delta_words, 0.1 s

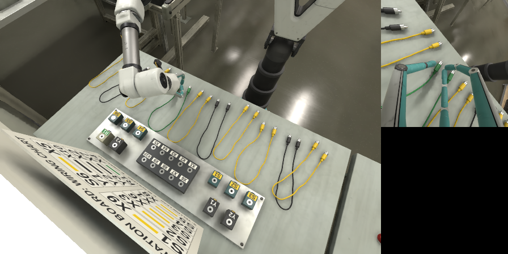R -56 651 545, 22 76 61, 97 -11 -22, 17, tips 0 -31 200, 6 4 200, -6 3 200. Base. Camera 688, -2 89 46, 100 2 0

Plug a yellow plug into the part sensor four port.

R left 1 down 7 near 1 ccw 1 close 1t500500500i500500500m500500500 B500500500
